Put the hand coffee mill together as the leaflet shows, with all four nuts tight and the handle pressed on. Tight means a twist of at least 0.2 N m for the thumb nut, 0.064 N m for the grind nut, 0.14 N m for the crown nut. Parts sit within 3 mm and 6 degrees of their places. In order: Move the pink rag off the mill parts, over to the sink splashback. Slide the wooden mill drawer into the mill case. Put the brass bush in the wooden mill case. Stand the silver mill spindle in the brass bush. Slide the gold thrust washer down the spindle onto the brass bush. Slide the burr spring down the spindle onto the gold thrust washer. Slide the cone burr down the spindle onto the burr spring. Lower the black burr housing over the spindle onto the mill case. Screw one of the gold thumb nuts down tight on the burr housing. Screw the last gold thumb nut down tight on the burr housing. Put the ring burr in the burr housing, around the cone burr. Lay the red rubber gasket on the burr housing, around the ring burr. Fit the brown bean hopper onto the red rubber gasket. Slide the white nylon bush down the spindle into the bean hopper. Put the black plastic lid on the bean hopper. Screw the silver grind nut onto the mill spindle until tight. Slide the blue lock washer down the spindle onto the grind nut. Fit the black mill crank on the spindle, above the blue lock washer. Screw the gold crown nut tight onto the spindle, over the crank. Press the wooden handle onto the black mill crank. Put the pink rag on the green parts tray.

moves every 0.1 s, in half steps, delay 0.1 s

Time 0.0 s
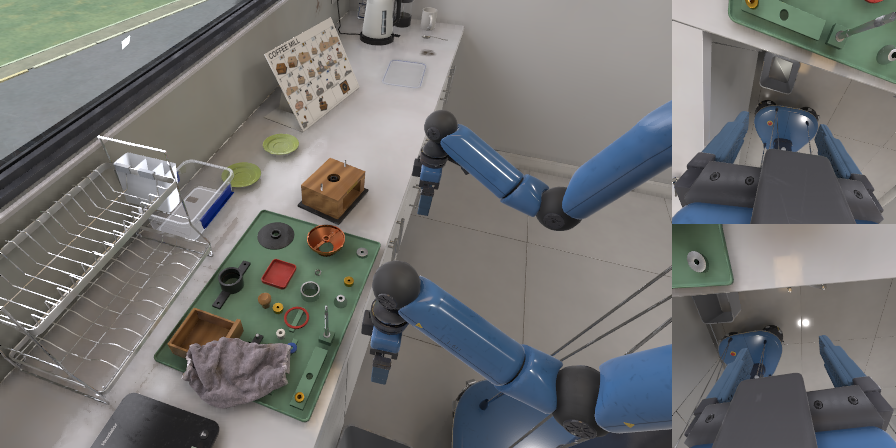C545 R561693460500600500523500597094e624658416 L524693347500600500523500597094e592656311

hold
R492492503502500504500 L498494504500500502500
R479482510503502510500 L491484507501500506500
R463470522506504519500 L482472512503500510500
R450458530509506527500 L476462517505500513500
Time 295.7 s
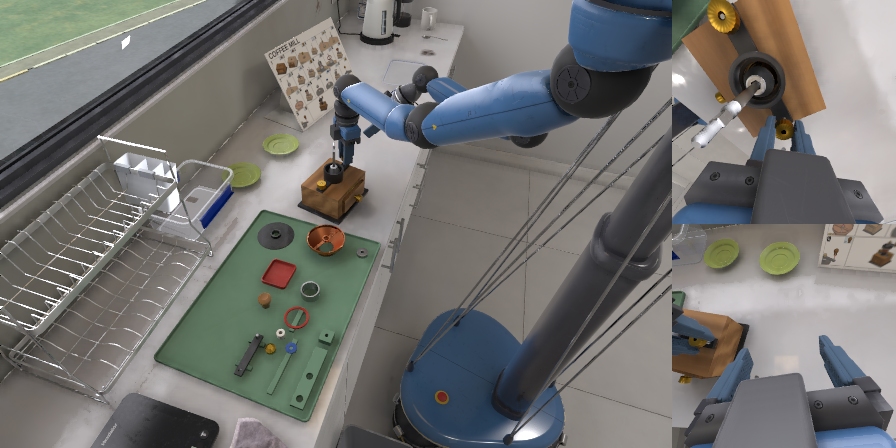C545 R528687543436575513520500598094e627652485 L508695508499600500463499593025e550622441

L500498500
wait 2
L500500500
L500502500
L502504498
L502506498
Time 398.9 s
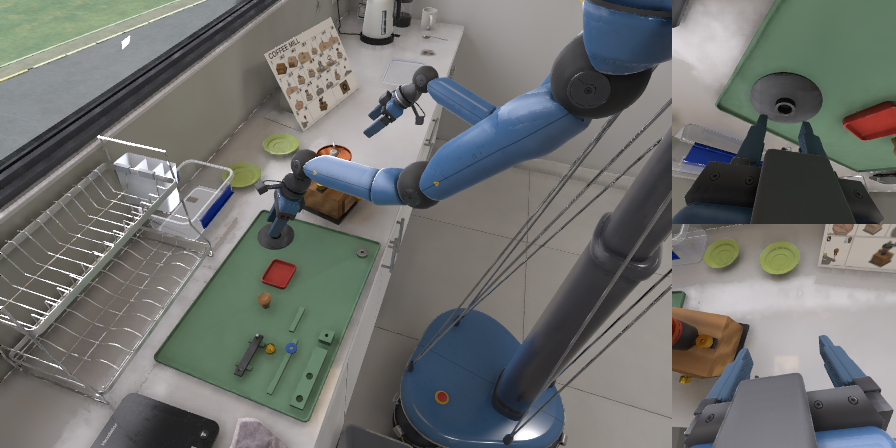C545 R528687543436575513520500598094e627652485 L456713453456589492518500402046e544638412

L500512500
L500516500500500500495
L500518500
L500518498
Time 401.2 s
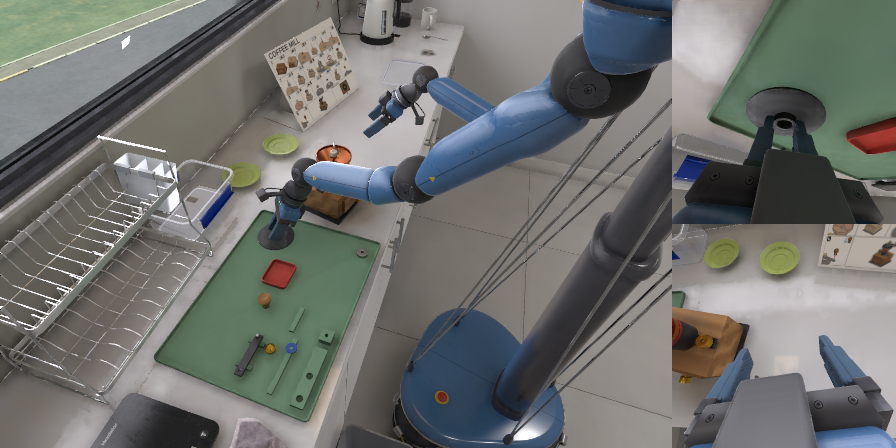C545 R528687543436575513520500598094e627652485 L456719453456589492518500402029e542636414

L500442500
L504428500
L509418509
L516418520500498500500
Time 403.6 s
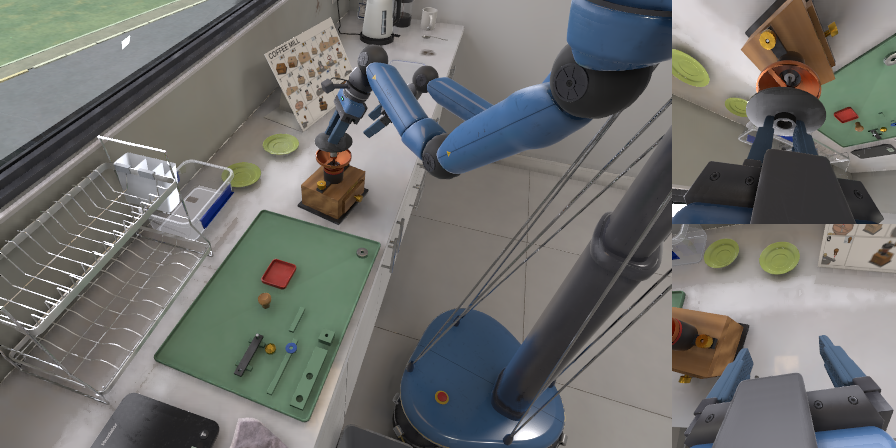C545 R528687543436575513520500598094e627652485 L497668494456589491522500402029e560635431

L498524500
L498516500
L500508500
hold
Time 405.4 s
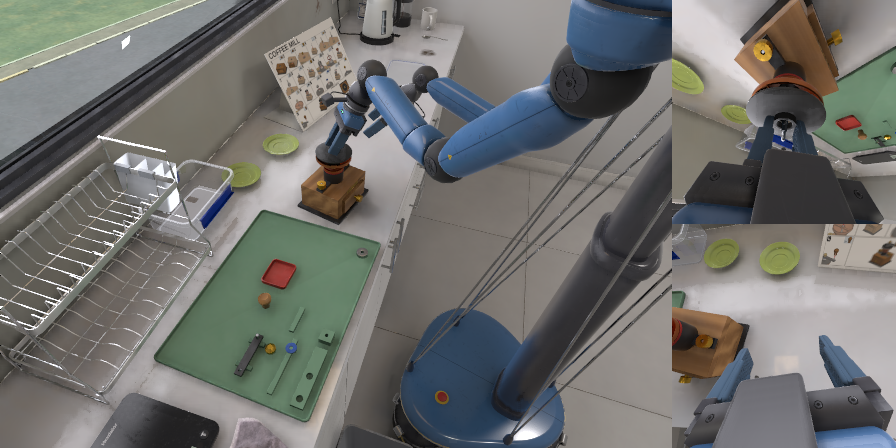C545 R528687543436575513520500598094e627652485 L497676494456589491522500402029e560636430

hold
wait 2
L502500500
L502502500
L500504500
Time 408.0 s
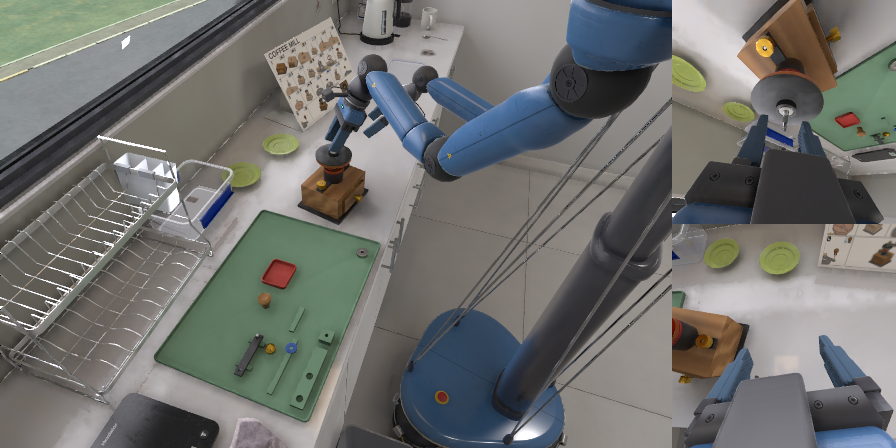C545 R528687543436575513520500598094e627652485 L497670494456589491522500402044e560636430

L495470445500488496505
L493494425501480494497
L494512417503476492500
L501528426505472491500
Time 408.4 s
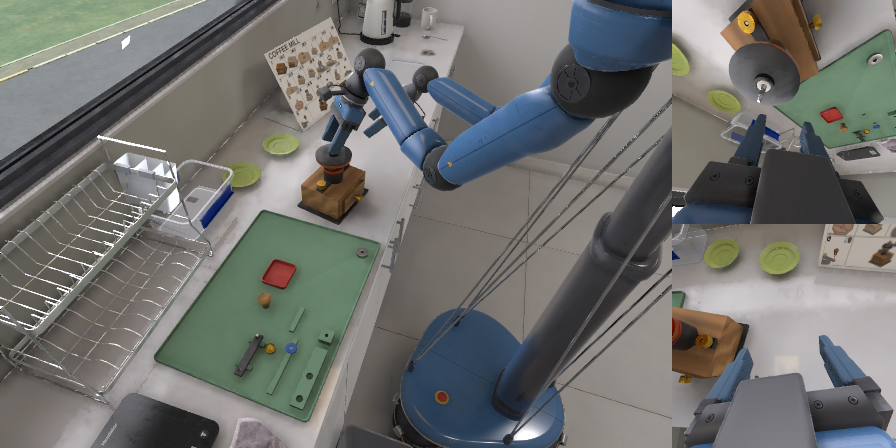C545 R528687543436575513520500598094e627652485 L496666481461591487532501405049e559638426

L509540441505468491500
L514546451503466490500
L517548458505466491500
L517548460505468493500
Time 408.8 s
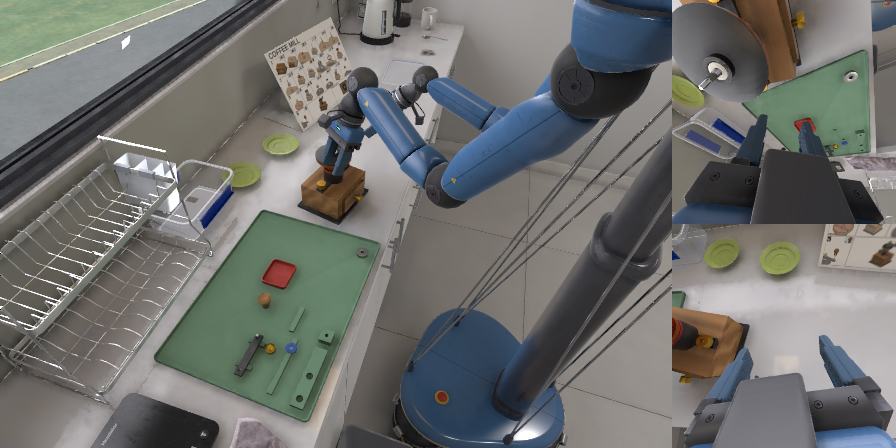C545 R528687543436575513520500598094e627652485 L498675468471594483554501416046e560643418

L517546460505468493500
L517542462505466493500
L518536466507466493500
L518532470507468495500
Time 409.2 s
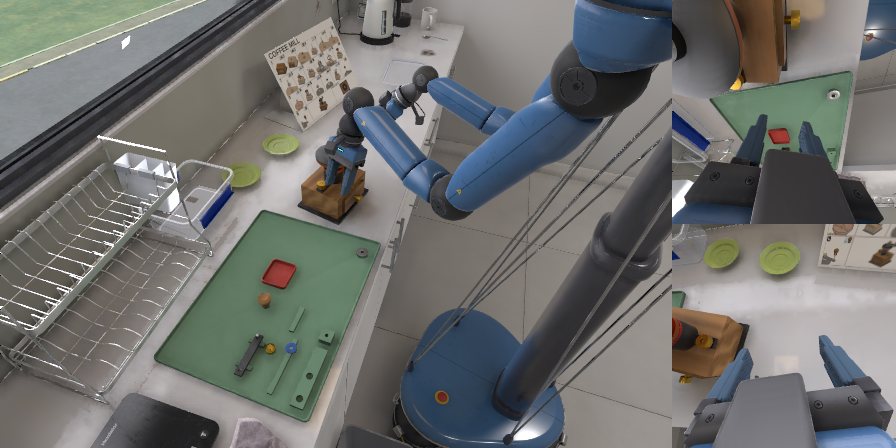C545 R528687543436575513520500598094e627652485 L503686459482597481576501435046e562647410

L515526476506468497500
L515522480506468497500
L512520481506466499500
L513518479506466499500
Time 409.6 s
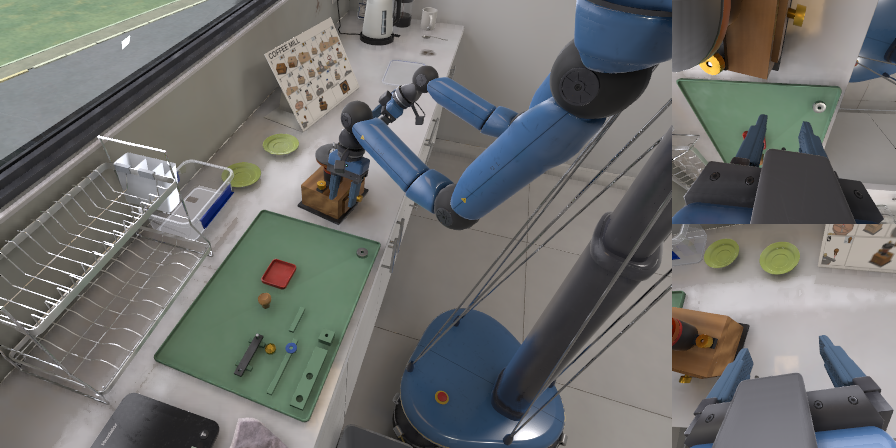C545 R528687543436575513520500598094e627652485 L505690455488598482588502453046e564648407

L514516482506466499500
L514514484506466499500
L514514484506468499500
L512512485506468499500
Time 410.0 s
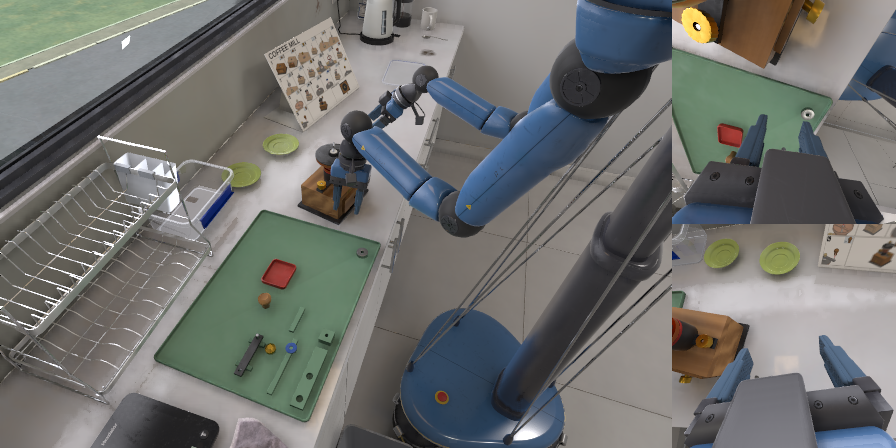C545 R528687543436575513520500598094e627652485 L509694451494599485598503480046e566650402

L512512485506466499500
L514512486506466499500
L512512485506466501500
L512512483506466499500
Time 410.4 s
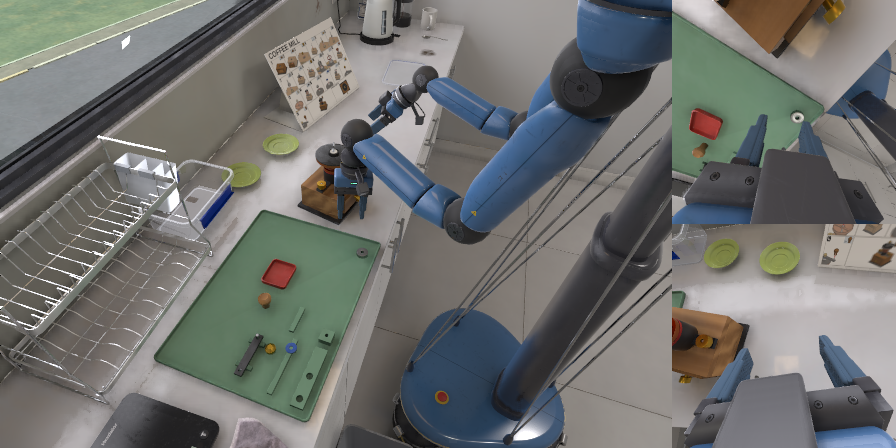C545 R528687543436575513520500598094e627652485 L511697448497599488600503503046e568651399

L514510484506468499500
L514510486506468501500
L514512488506466501500
L512514487506466499500
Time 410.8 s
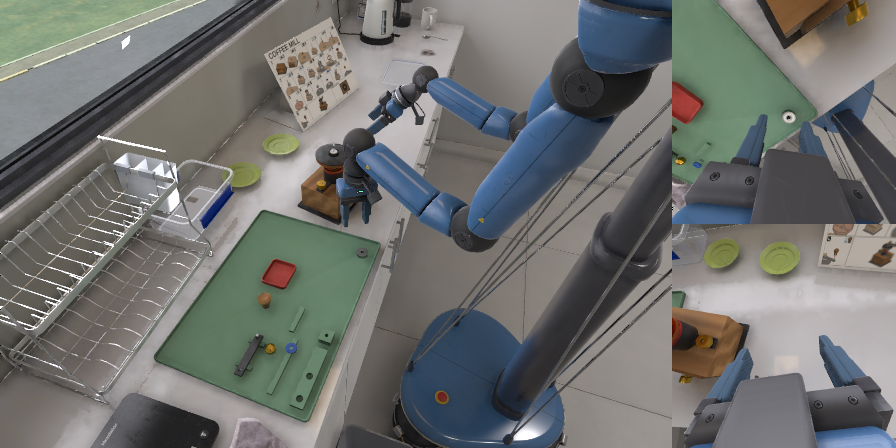C545 R528687543436575513520500598094e627652485 L514699445500600492596502528046e571653395

L510516487504466498500
L508516487504466500500
L508516487504466500500
L507518489504466500500
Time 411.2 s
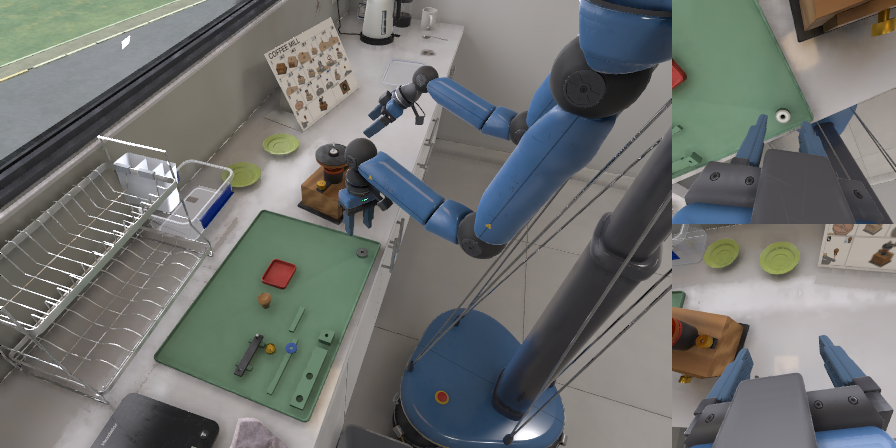C545 R528687543436575513520500598094e627652485 L516703442502600496585501552046e574654392

L507520489504468502500
L507520489502468502500
L507520491502466502500
L507524493502466500500
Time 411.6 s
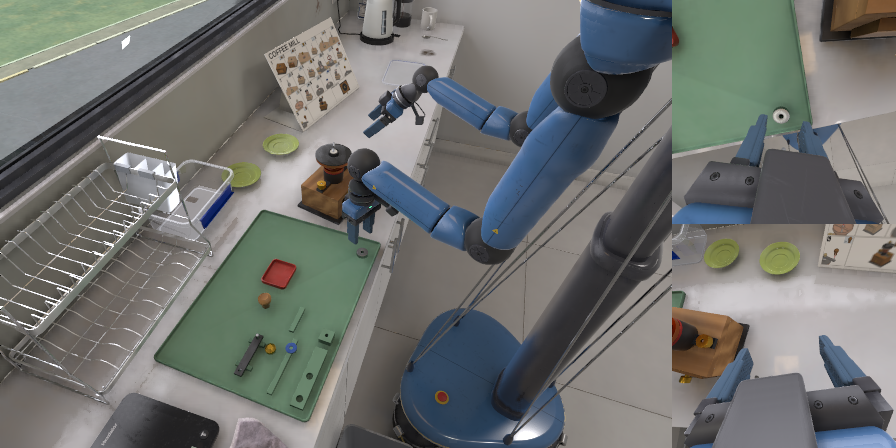C545 R528687543436575513520500598094e627652485 L517707439501600499569500572046e577654389

L507524491502466500500
L507522491502466502500
L507522491502468502500
L505518493502474502500
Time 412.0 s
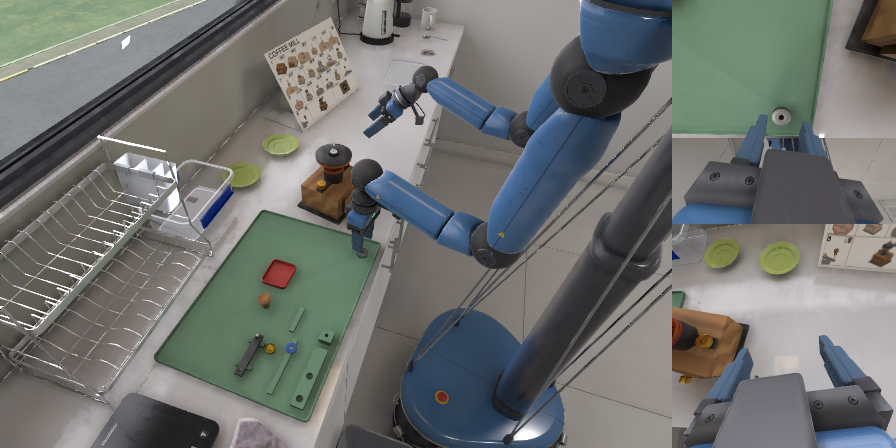C545 R528687543436575513520500598094e627652485 L519712437500600500548500588046e580655386

L503512494500480500500
L502506496500490500500
hold
hold
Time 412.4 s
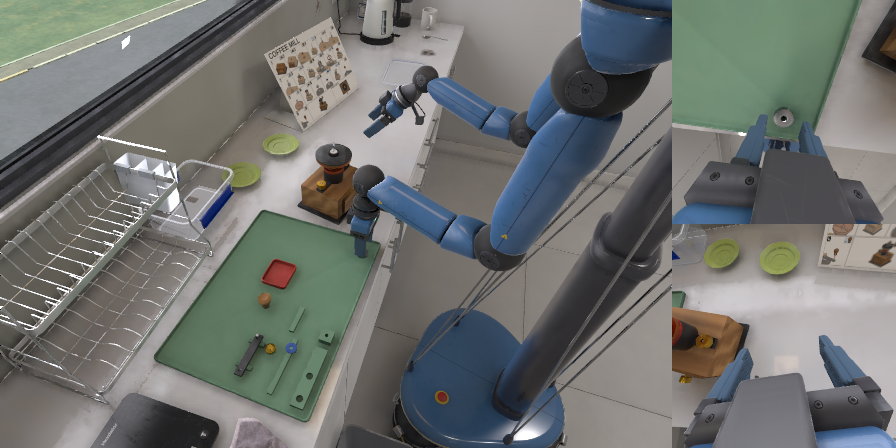C545 R528687543436575513520500598094e627652485 L519715436500600501537500593046e581655385

L500498502500500500500
hold
L500500500
L500504498
L500508500500500500497
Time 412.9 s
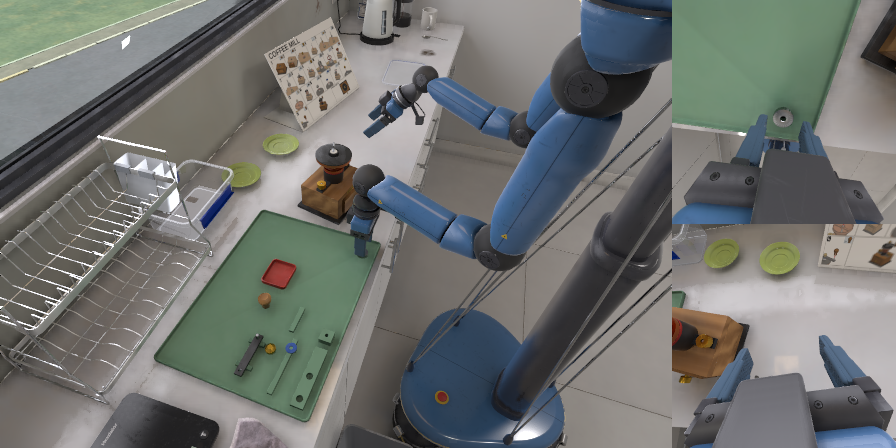C545 R528687543436575513520500598094e627652485 L519715437500600501537500593046e581655385

L500512500
L500516500500500500505
L500518500
L500516500
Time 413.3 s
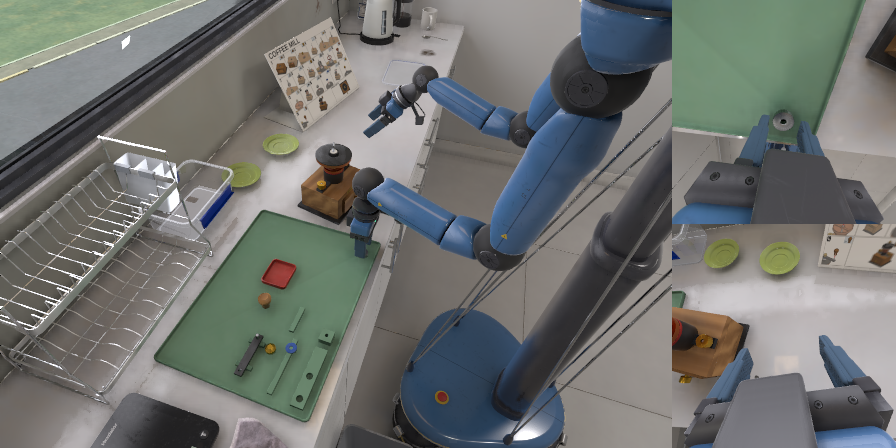C545 R528687543436575513520500598094e627652485 L519717436500600500537500593041e581655385

L500514500
L500510500
hold
L500500500500500500503
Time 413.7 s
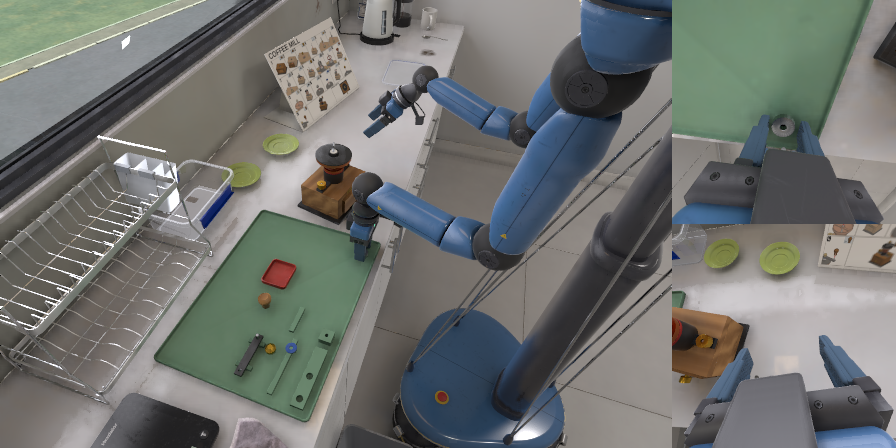C545 R528687543436575513520500598094e627652485 L519721437500600500537500593041e581655385

hold
hold
hold
L500500500500500500496
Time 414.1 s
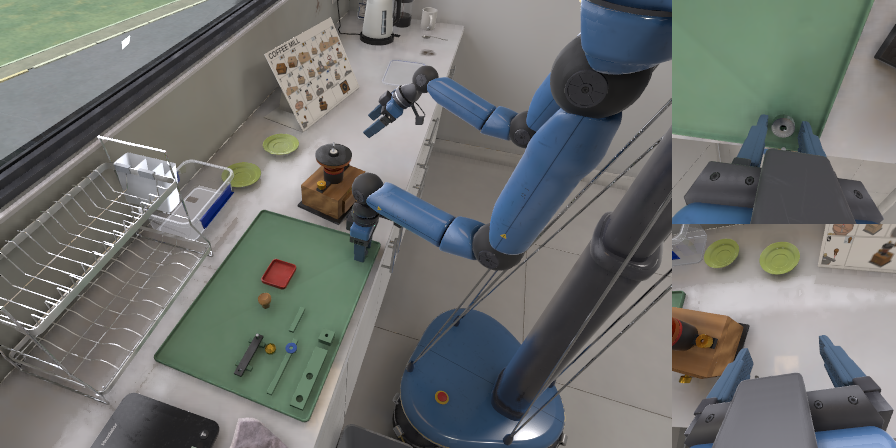C545 R528687543436575513520500598094e627652485 L519721437500600500537500593044e581655385

hold
hold
L500500500500500500490
L502500498
hold
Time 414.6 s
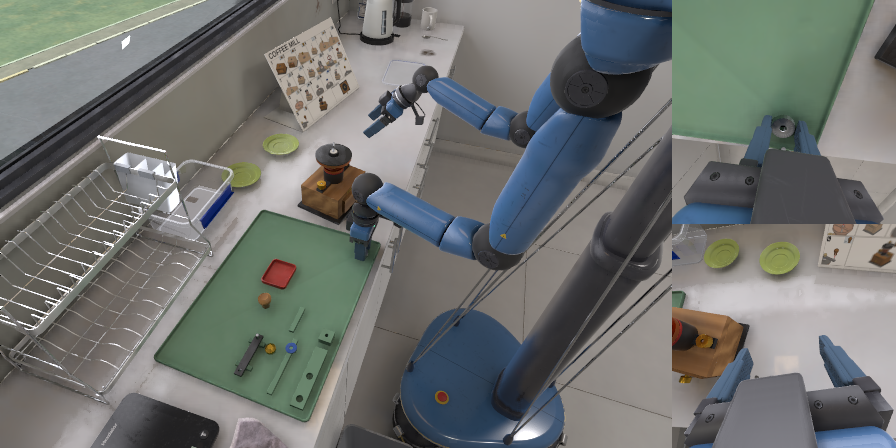C545 R528687543436575513520500598094e627652485 L519721437500600500537500593034e580655386

hold
hold
L500500500500500500466
hold
hold
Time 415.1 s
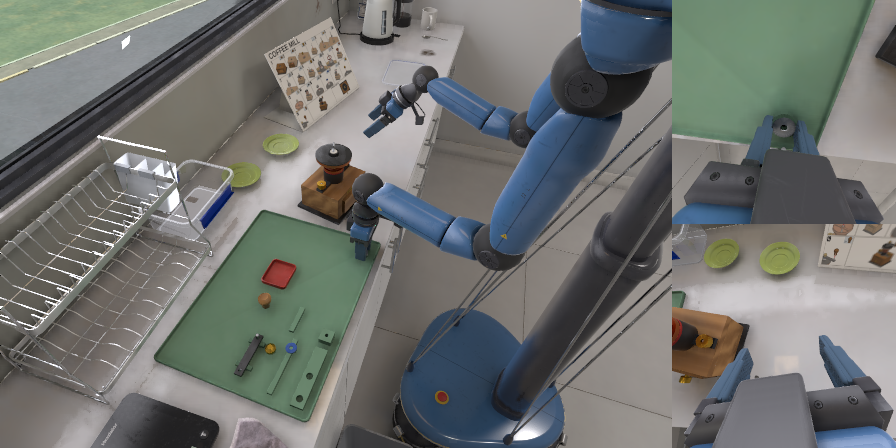C545 R528687543436575513520500598094e627652485 L519721436500600500537500593032e581655385

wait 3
L500484500
L500468500
L498456504502492500500
L493450509502482500500
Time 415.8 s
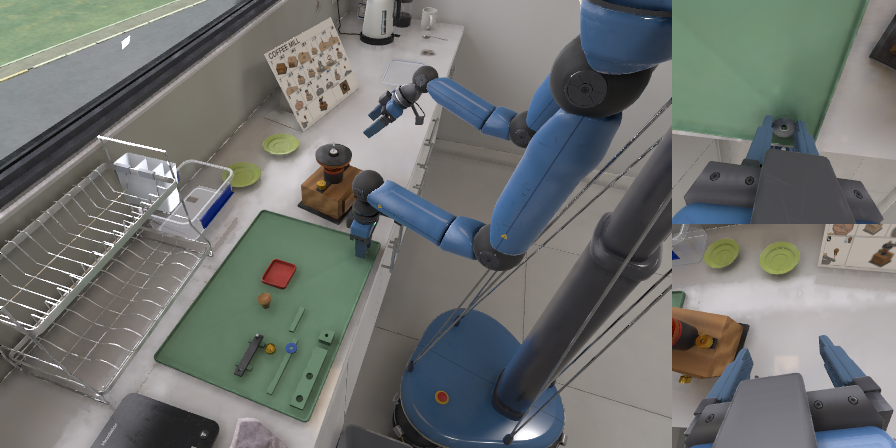C545 R528687543436575513520500598094e627652485 L519718436500600501537500593031e581655385

L486454514502474500500
L482466518502470500500
L481472522504468502500
L481474522504466502500
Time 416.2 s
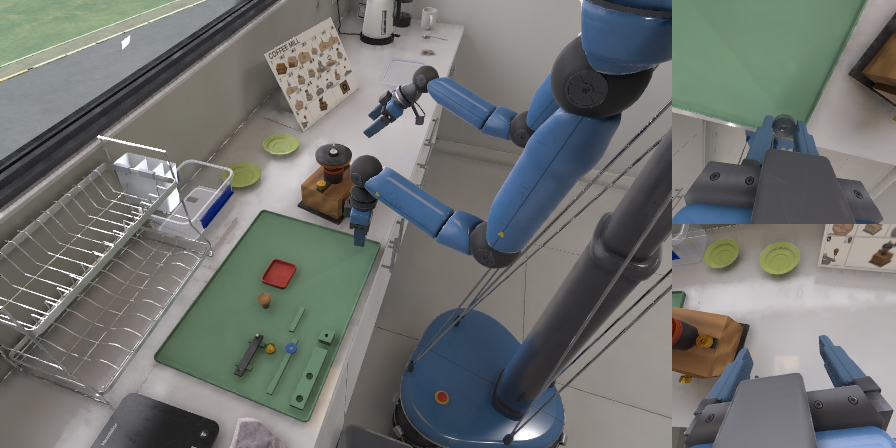C545 R528687543436575513520500598094e627652485 L517708439499600502520498598031e579655387

L481476520504466500500
L482476518504466500500
L483476520504466502500
L483474522504468502500
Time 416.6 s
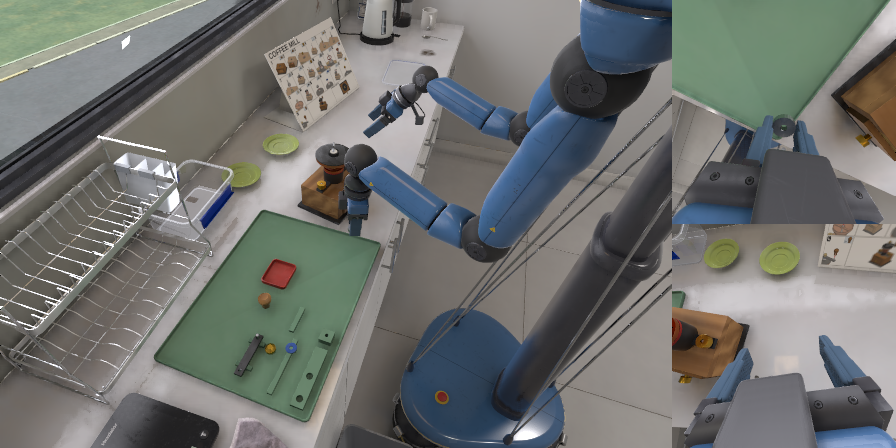C545 R528687543436575513520500598094e627652485 L513703444497600505494495600031e575654390

L483474520504468500500
L482472518504468500500
L482472518504468500500
L479472522504466500500
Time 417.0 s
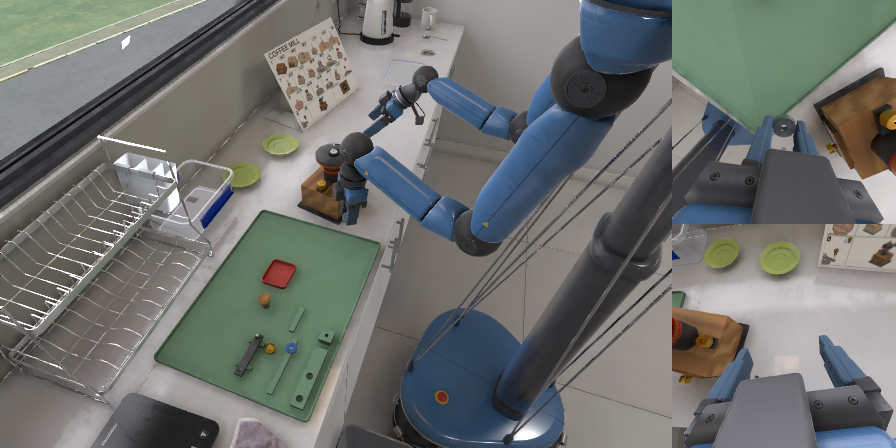C545 R528687543436575513520500598094e627652485 L509697448495600506469492595031e572653393

L479472524504466500500
L481472526504468500500
L482468528504468500500
L480464530504468498500
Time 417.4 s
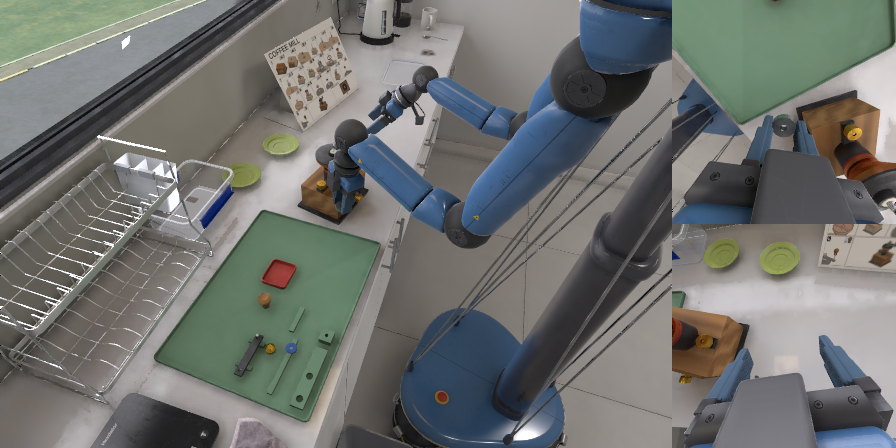C545 R528687543436575513520500598094e627652485 L504691453493599508447490584031e567651398

L480466532504466498500
L480466532504466498500
L478466532504468498500
L478466532506468499500
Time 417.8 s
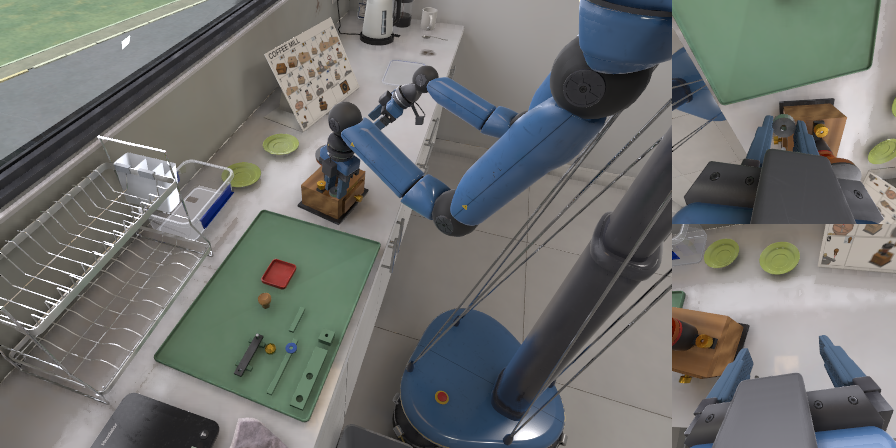C545 R528687543436575513520500598094e627652485 L499683461491599509425488565031e560648405

L480466530506468499500
L480464530504468498500
L478464532504466498500
L478464532504466498500
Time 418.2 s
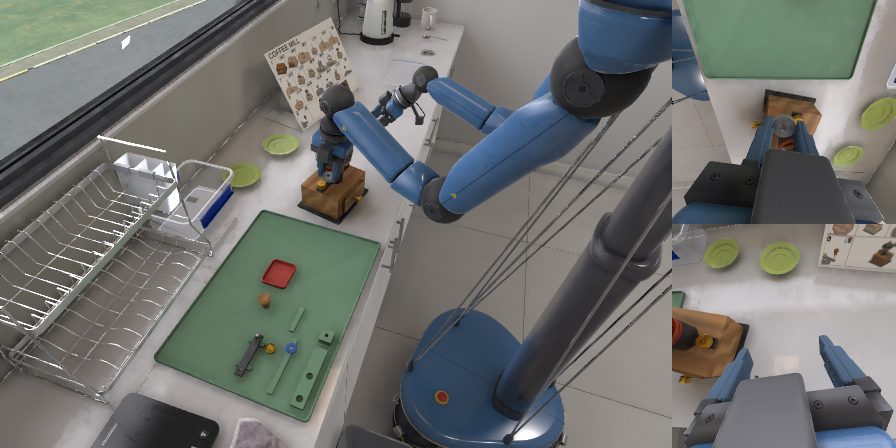C545 R528687543436575513520500598094e627652485 L495676467490599510412487547031e556645409

L482466532504468498500
L488468535504468497500
L496474536502468496500
L501480538498468496500
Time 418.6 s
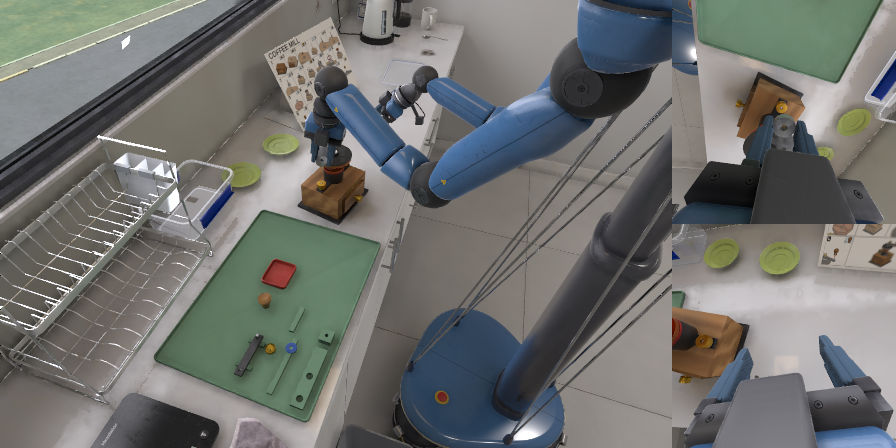C545 R528687543436575513520500598094e627652485 L491669474490599511403488522031e550640416

L509488539497468494500
L517492540497468492500
L523494541495468491500
L523496539493468491500
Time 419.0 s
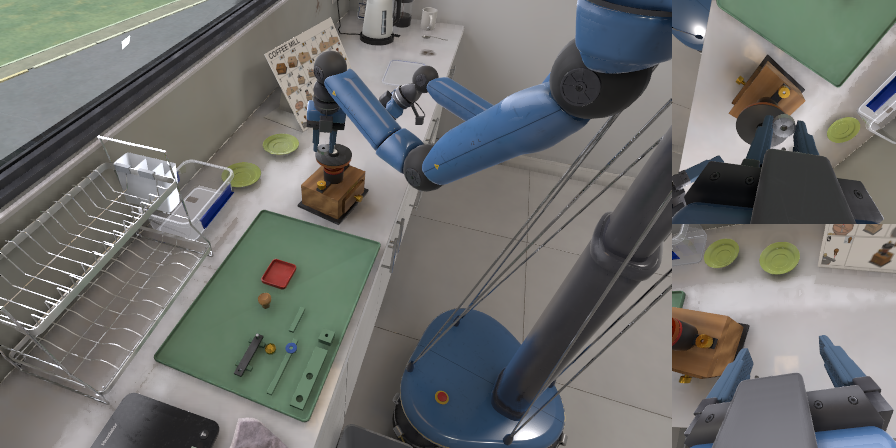C545 R528687543436575513520500598094e627652485 L493666483492600507400493498031e548635423

L523496539495470491500
L521496539497470492500
L514500530497474494500
L508504517498480496500
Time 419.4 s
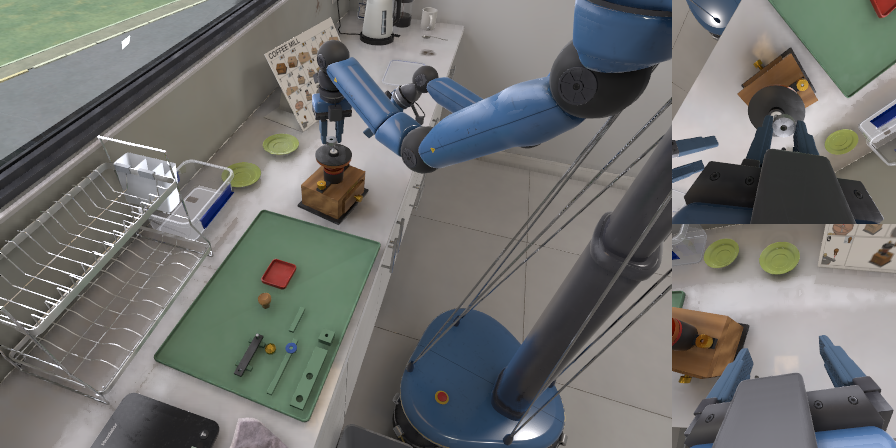C545 R528687543436575513520500598094e627652485 L498666493499600501404499472031e546628432

L507506511500484498500
L505504505500490500500
L504502502
L502500500500498500500
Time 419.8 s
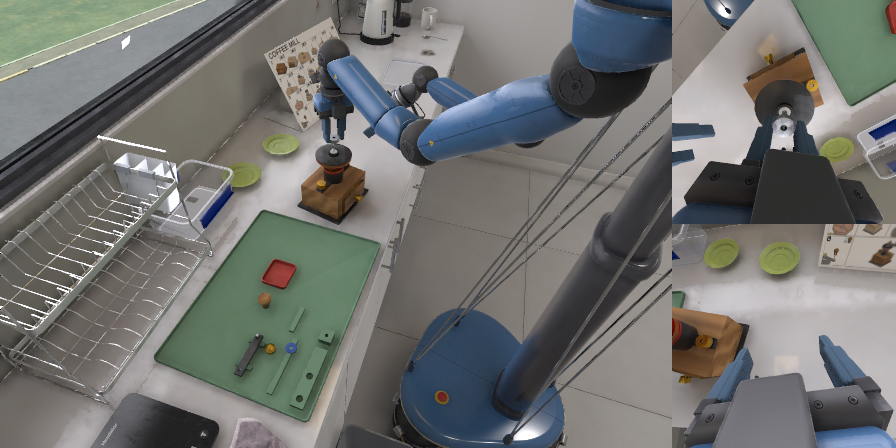C545 R528687543436575513520500598094e627652485 L499667495500600500407500463031e546627433

hold
hold
L498500500
L496500498
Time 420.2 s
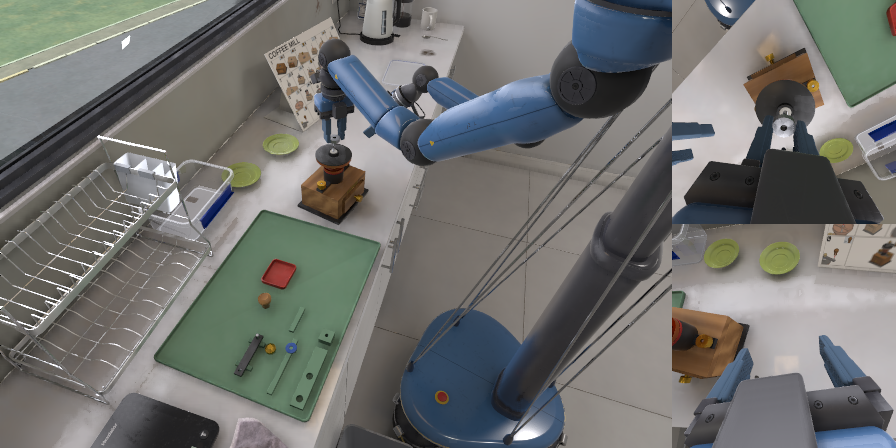C545 R528687543436575513520500598094e627652485 L500667495500600500408500462031e546627433

L496504498
L498508498
L498510498
L498508500
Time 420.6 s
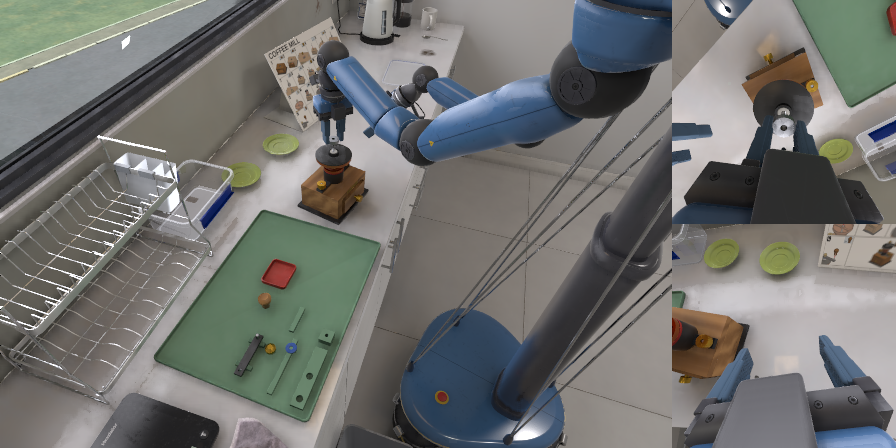C545 R528687543436575513520500598094e627652485 L499669494500600500408500462031e546627433

L500508500
L502506500
hold
hold
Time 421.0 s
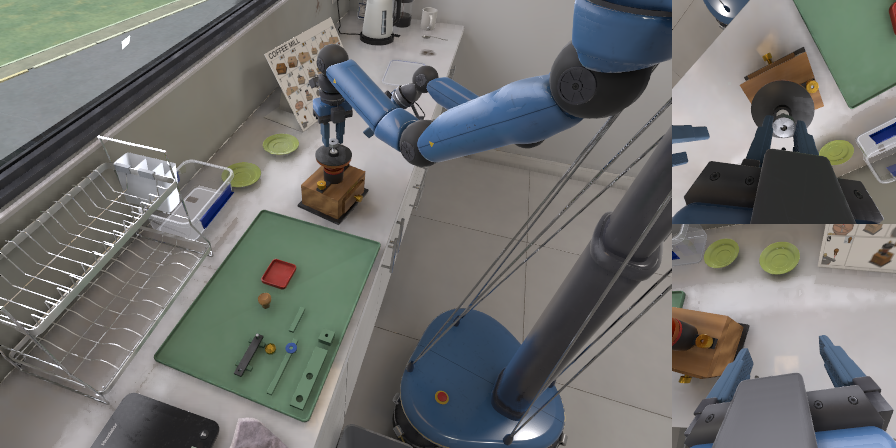C545 R528687543436575513520500598094e627652485 L499670494500600500408500462031e546627432

L500500498
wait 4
L502500500
hold
L504500500
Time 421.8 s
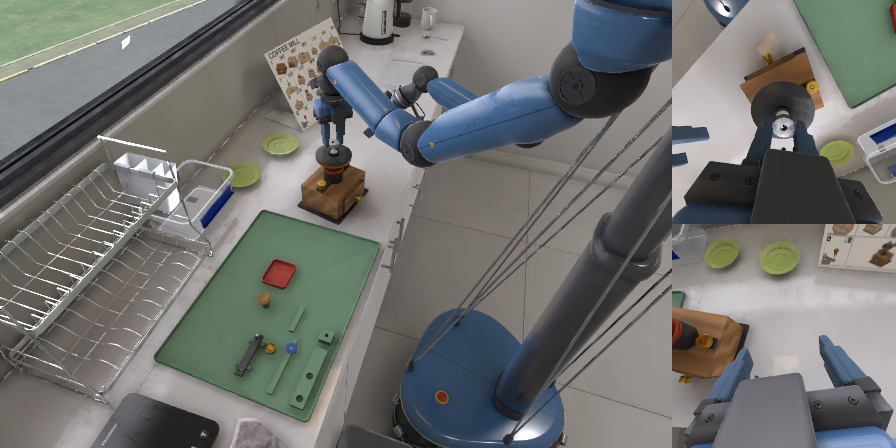C545 R528687543436575513520500598094e627652485 L499671494500600500407500462031e546628432

L502500500
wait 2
L500500500
hold
L500502500
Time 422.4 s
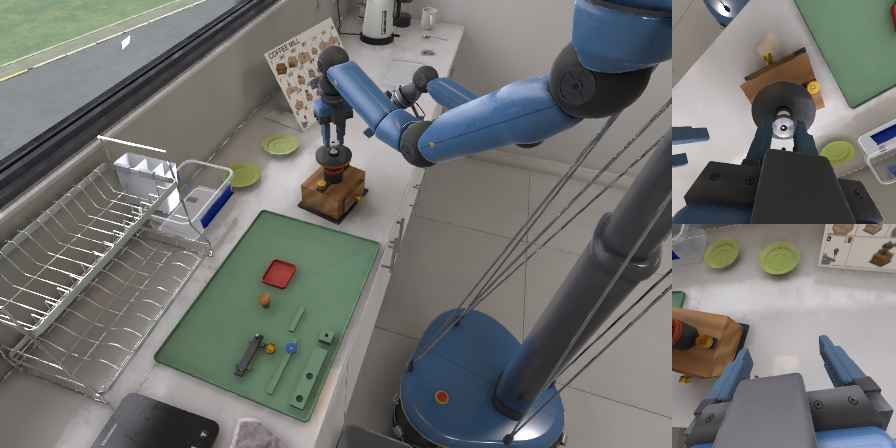C545 R528687543436575513520500598094e627652485 L499671494500600500407500462031e547628432

L500504500
L500504500
L502504498
L502506498
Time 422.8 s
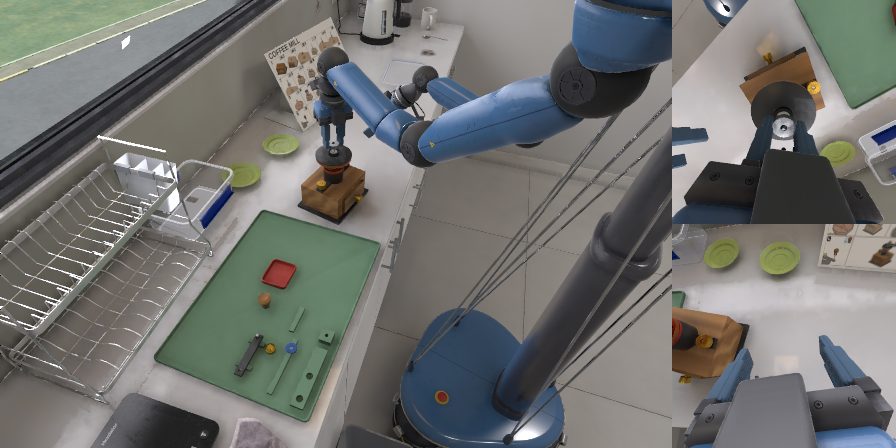C545 R528687543436575513520500598094e627652485 L499672495500600500407500462031e547628432

L500506500
L500506500
L500504500
L502506500
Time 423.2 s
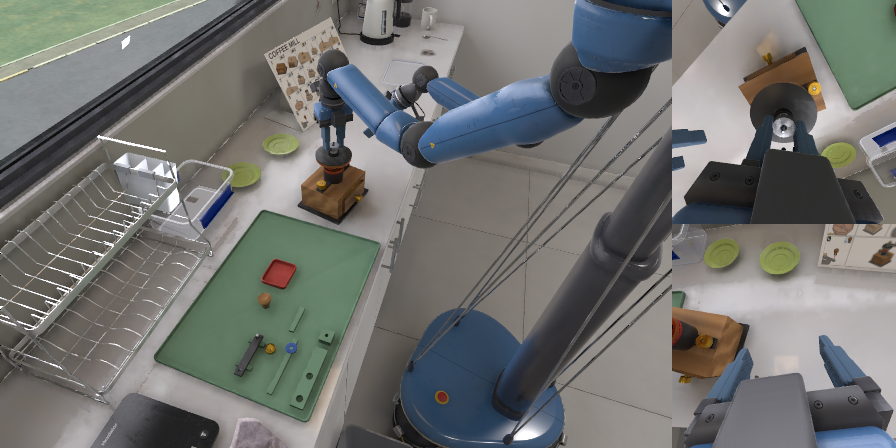C545 R528687543436575513520500598094e627652485 L499673494500600500407500462031e547628432

L500504500
L500504500
L500502500
hold
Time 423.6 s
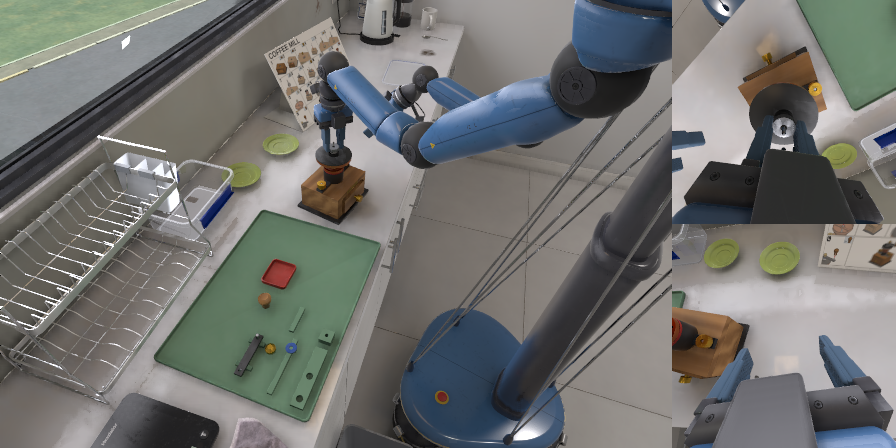C545 R528687543436575513520500598094e627652485 L499675495500600500407500462031e547628432

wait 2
L500500500
L500502500
hold
L500504498
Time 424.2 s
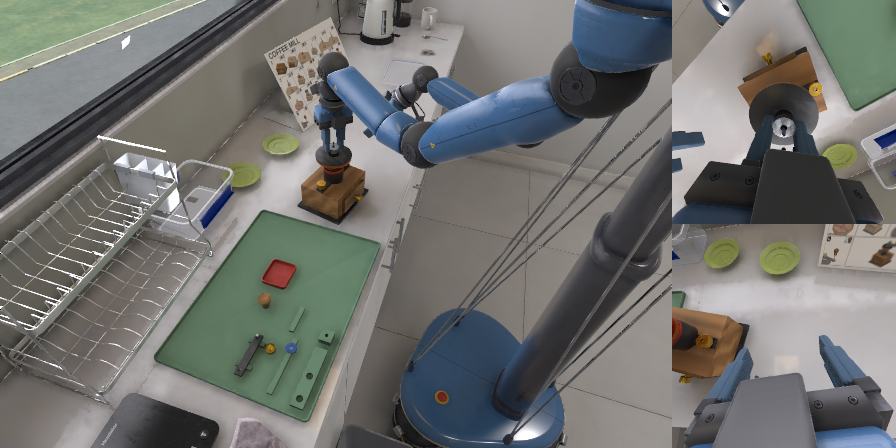C545 R528687543436575513520500598094e627652485 L499675495500600500407500462031e547628432

hold
hold
L500504500500522500500
L502504500500548500500
L500504500500576500500
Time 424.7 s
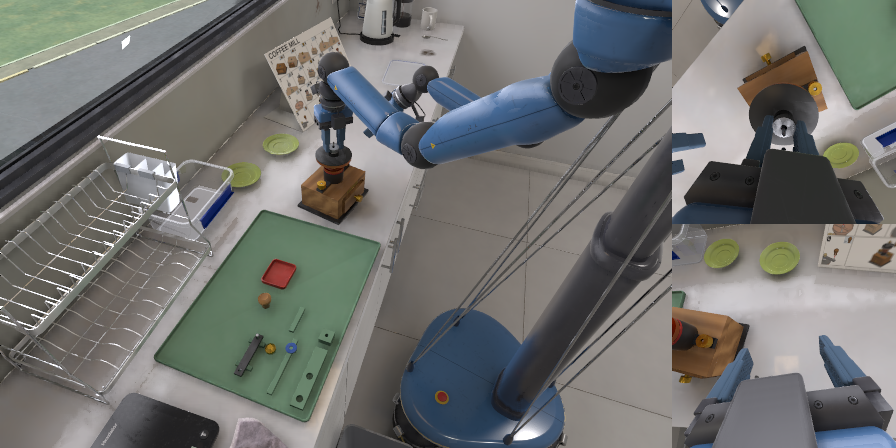C545 R528687543436575513520500598094e627652485 L499675495500600500405500468031e547628432

L500506500500598500500
L500506500500606500500
L500506500500608502500
L498506500502610502500
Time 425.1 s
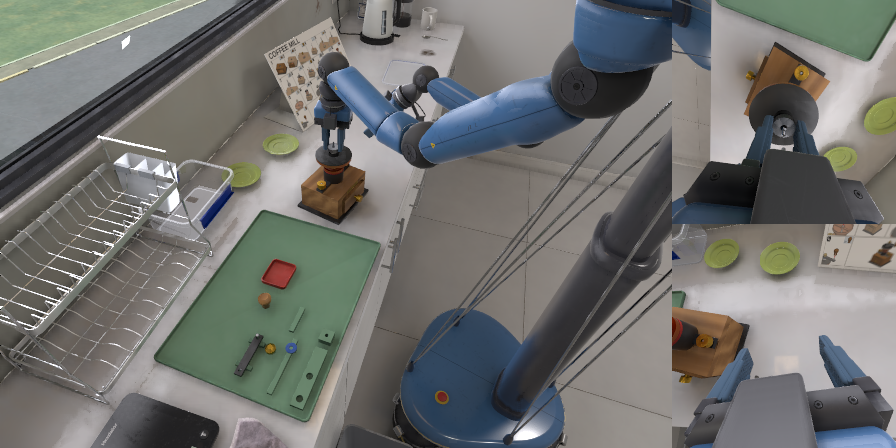C545 R528687543436575513520500598094e627652485 L499675495500600500406500534031e547628432

L498504500500608500500
L498504500500608500500
L498504500500610500500
L498504500500608502500
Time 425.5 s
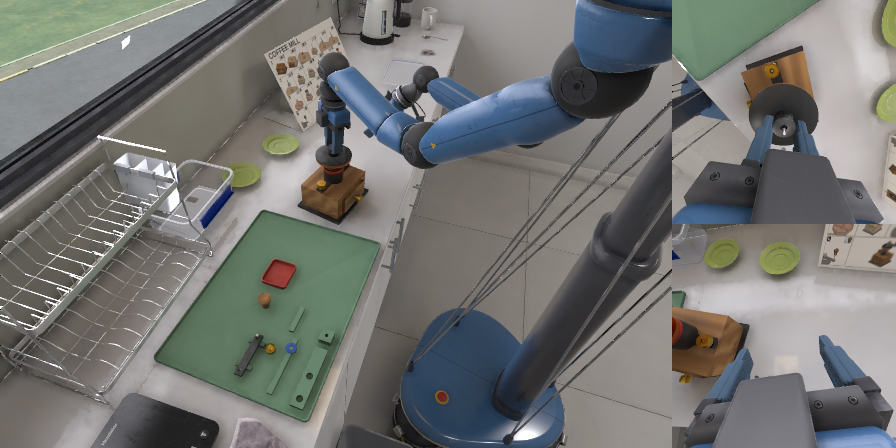C545 R528687543436575513520500598094e627652485 L499675494500600500470500595031e547628432

L498504502502608502500
L498504502500610500500
L498504502500610500500
L498504502500608500500
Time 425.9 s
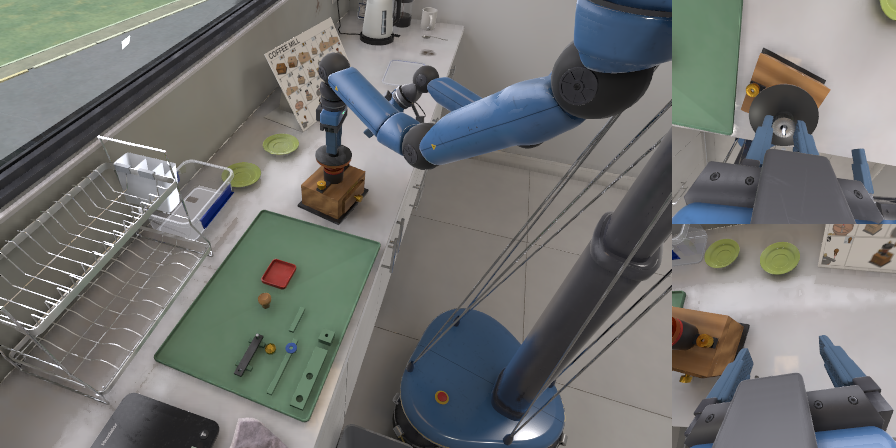C545 R528687543436575513520500598094e627652485 L499675494500600500549500587031e547628432

L498504504500608502500
L498502504502608502500
L500502502502610502500
L500502500500608500500
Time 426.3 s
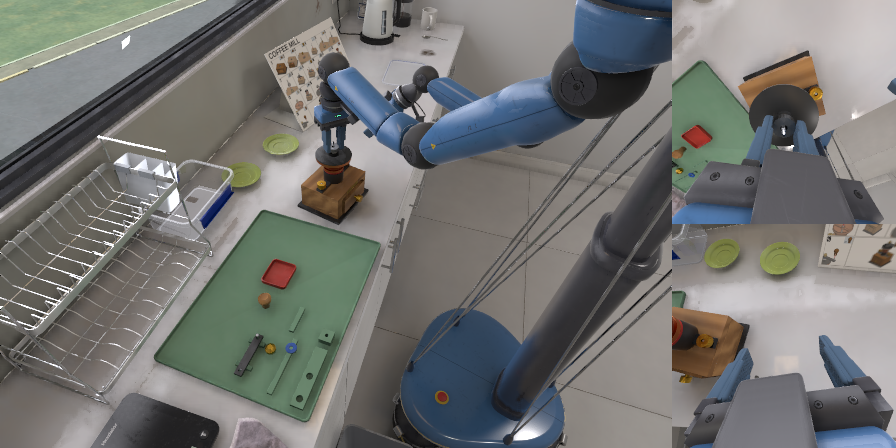C545 R528687543436575513520500598094e627652485 L499675495500600501594500535031e547628432

L500502500500608500500
L498502500500608502500
L498502500500608502500
L498502502500608502500
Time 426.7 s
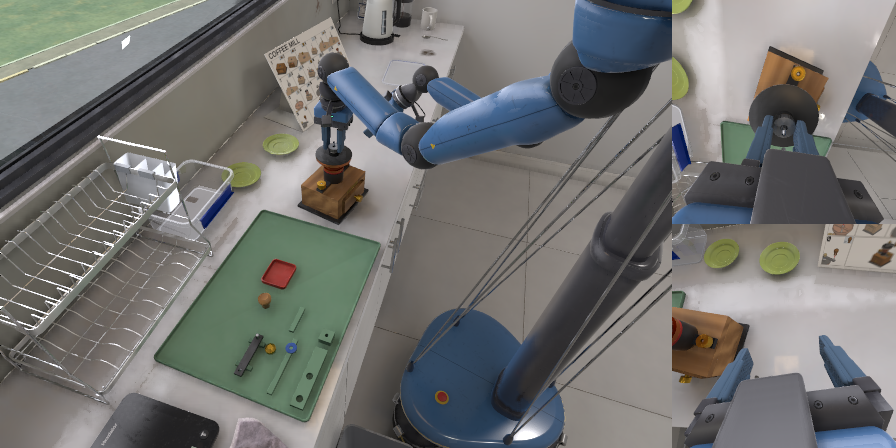C545 R528687543436575513520500598094e627652485 L499675495501600500584500446031e547628432

L500502502502606502500
L500502500502606502500
L500502500502608500500
L500502502502608500500
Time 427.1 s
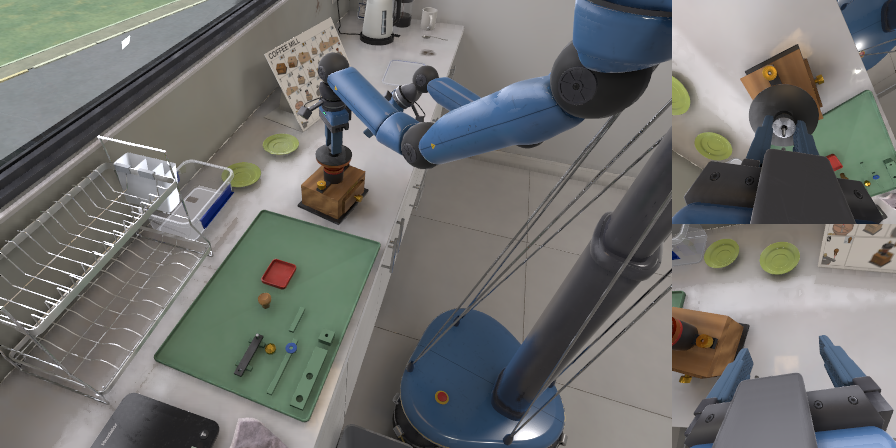C545 R528687543436575513520500598094e627652485 L499675495500600500529500404031e547628432

L500502502502604500500
L500502502502584500500
L500502500502560500500
L500502500500532500500
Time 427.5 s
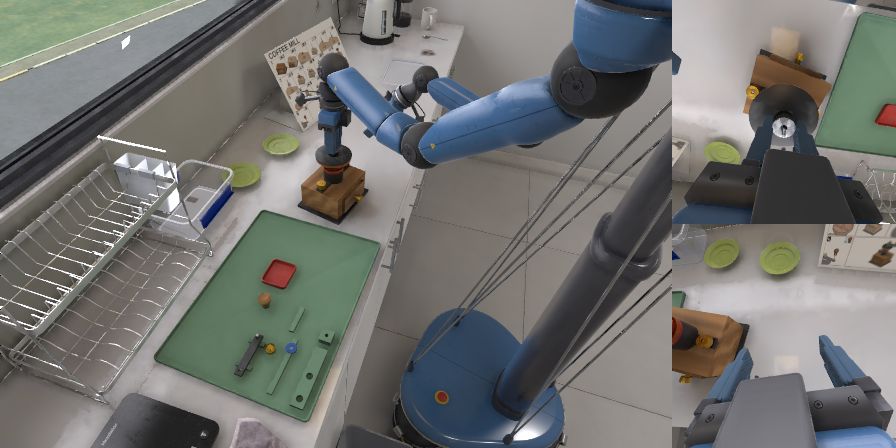C545 R528687543436575513520500598094e627652485 L499675495501600500456500410031e547628432

L500502500500512500500
hold
hold
L500502500500498500515
